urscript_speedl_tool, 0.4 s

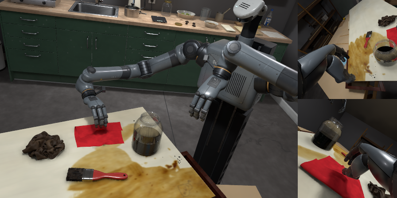R -111 720 890, 29 82 -50, 39 -58 -72, 21, tips 16 27 123, 25 67 125, 6 64 124, -14 62 121. L 257 496 752, 0 100 1, 62 -1 79, 58, tips 17 -10 124, 27 -84 125, 6 -84 125, -16 -84 121. Camera 1684, 7 53 84, 99 -14 0

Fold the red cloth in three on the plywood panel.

speedl(in_tool([-0.012, 0.096, 0.075, 1.04, -0.17, 0.33]), a=5) # right
rq_move(195) # right
set_thumb([0.002, 0.002, 0.000]) # right
set_index([-0.001, -0.004, 0.000]) # right
set_middle([0.000, 0.000, 0.000]) # right
set_ring([0.000, 0.000, 0.000]) # right
speedl(in_tool([-0.001, 0.000, 0.000, 0.00, 0.00, 0.00]), a=5) # left
rq_move(102) # left
set_thumb([0.000, 0.000, 0.000]) # left
set_index([0.000, 0.000, 0.000]) # left
set_middle([0.000, 0.000, 0.000]) # left
set_ring([0.000, 0.000, 0.000]) # left
